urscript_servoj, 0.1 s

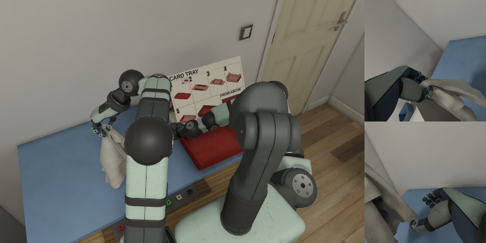R joints 116 30 49 114 -8 20 4, 516 58 208, -3 91 -42, 100 4 0, 52, tips 13 8 105, 17 71 105, 3 72 105, -11 72 102. L joints 160 -15 25 84 75 -54 31, 481 172 358, 1 4 -100, -31 -95 -4, 0, tips 14 -37 102, 18 -48 104, 3 -47 104, -10 -45 102. Torso joints 765. Base. Camera -85 207 911, 62 -33 -71, -47 -88 0
servoj([2.0242, 0.5321, 0.8568, 1.9880, -0.1371, 0.3548, 0.0629]) # right
rq_move(92) # right
set_thumb([0.013, 0.008, 0.105]) # right
set_index([0.017, 0.071, 0.105]) # right
set_middle([0.003, 0.072, 0.105]) # right
set_ring([-0.011, 0.072, 0.102]) # right
servoj([2.8001, -0.2570, 0.4351, 1.4719, 1.3090, -0.9480, 0.5329]) # left
rq_move(255) # left
set_thumb([0.014, -0.037, 0.102]) # left
set_index([0.018, -0.048, 0.104]) # left
set_middle([0.003, -0.047, 0.104]) # left
set_ring([-0.010, -0.045, 0.102]) # left
set_torso([0.765])
set_base([0.000, 0.000, 0.0000])

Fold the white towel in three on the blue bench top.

servoj([1.9947, 0.4639, 0.8736, 1.9585, -0.1362, 0.3909, 0.0753]) # right
rq_move(103) # right
set_thumb([0.013, 0.012, 0.105]) # right
set_index([0.018, 0.067, 0.105]) # right
set_middle([0.003, 0.070, 0.105]) # right
servoj([2.8012, -0.2566, 0.4354, 1.4726, 1.3092, -0.9483, 0.5328]) # left
set_thumb([0.014, -0.047, 0.097]) # left
set_index([0.017, -0.040, 0.101]) # left
set_middle([0.003, -0.045, 0.103]) # left
set_base([0.000, 0.000, 0.0004])
